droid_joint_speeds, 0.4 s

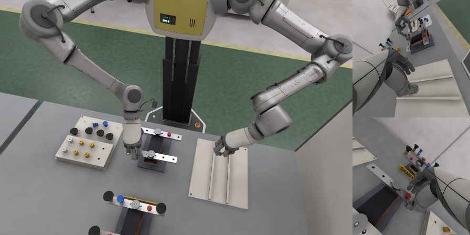R joints 84 39 -121 111 15 -52 122, 604 -49 104, 4 4 -100, 98 21 4, 31, tips 15 27 134, 26 74 135, 7 74 135, -11 44 70. L joints 36 74 -54 117 87 -43 -27, 540 296 134, 0 0 -100, -37 93 0, 40, tips 14 -23 134, 26 -79 135, 7 -79 135, -11 -43 71. Torso joints 883. Base. Camera 968 138 860, -59 -8 -80, -20 98 5

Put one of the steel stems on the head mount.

[0.06, 0.43, -0.14, 0.14, -0.26, 0.36, -0.19, 0.71, 0.000, 0.000, 0.000, 0.000, 0.000, 0.000, 0.000, 0.000, 0.000, 0.000, 0.000, 0.000, 0.00, 0.00, 0.00, 0.00, 0.00, 0.00, 0.01, 0.62, 0.000, 0.000, 0.000, 0.000, 0.000, 0.000, 0.000, 0.000, 0.000, 0.000, 0.000, 0.000, -0.001, 0.000, 0.000, 0.000]
